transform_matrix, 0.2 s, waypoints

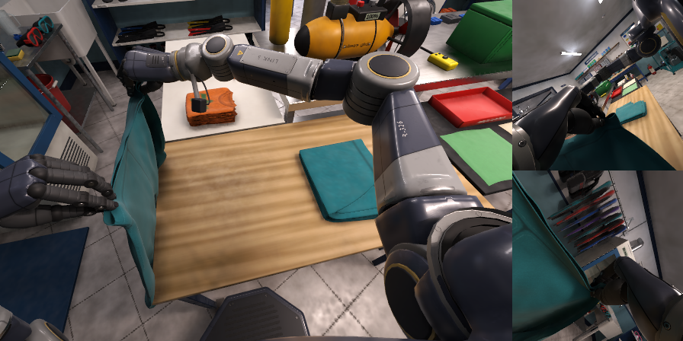R 620 164 1145, 40 59 -70, -11 79 61, 0, tips 15 41 125, 22 52 126, 4 51 126, -12 47 122, -27 49 109. L 304 165 1160, 15 -65 -75, -17 73 -66, 0, tips 14 -41 125, 22 -52 126, 3 -50 126, -12 -47 122, -28 -49 109. Base. Camera 116 -25 1441, 57 -12 -81, -22 -98 0
right matrix: -0.908 -0.109 0.405 0.620 0.171 0.786 0.594 0.164 -0.383 0.608 -0.695 1.145; gripper: 0.000; thumb: 0.015 0.041 0.125; index: 0.022 0.052 0.126; middle: 0.004 0.051 0.126; ring: -0.012 0.047 0.122; little: -0.027 0.049 0.109
left matrix: -0.975 -0.167 0.148 0.304 -0.223 0.729 -0.647 0.165 0.001 -0.664 -0.748 1.160; gripper: 0.000; thumb: 0.014 -0.041 0.125; index: 0.022 -0.052 0.126; middle: 0.003 -0.050 0.126; ring: -0.012 -0.047 0.122; little: -0.028 -0.049 0.109
base: 0.000 0.000 0.000

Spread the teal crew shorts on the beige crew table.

right matrix: -0.907 -0.105 0.407 0.620 0.173 0.789 0.590 0.161 -0.383 0.606 -0.698 1.143; thumb: 0.019 0.075 0.108; index: 0.019 0.030 0.116; middle: 0.005 0.041 0.121
left matrix: -0.975 -0.167 0.148 0.303 -0.223 0.732 -0.644 0.164 -0.001 -0.660 -0.751 1.158; thumb: 0.019 -0.075 0.108; index: 0.019 -0.032 0.117; middle: 0.005 -0.041 0.121; little: -0.027 -0.049 0.109
